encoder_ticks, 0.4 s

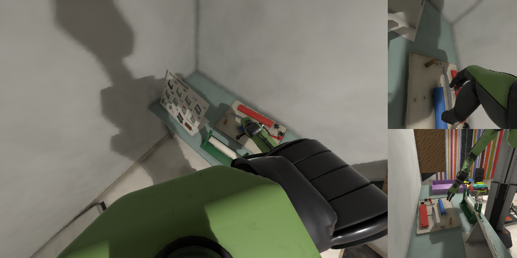R joints -18 35 93 -47 22, 363 -451 160, -10 -37 -92, 98 -17 -4, 58, tips 15 10 125, 24 83 126, 6 84 125, -10 40 66. Torso joints 940. Base. Camera 109 -19 914, 42 -13 -90, -29 -96 0
1839,2451,3107,1519,2297,58,15,10,125,24,83,126,6,84,125,-10,40,66,940,0,0,2048

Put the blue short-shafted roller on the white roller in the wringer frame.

1891,2435,2974,1576,2552,58,15,10,124,24,84,126,6,83,125,-10,41,65,940,0,0,2048
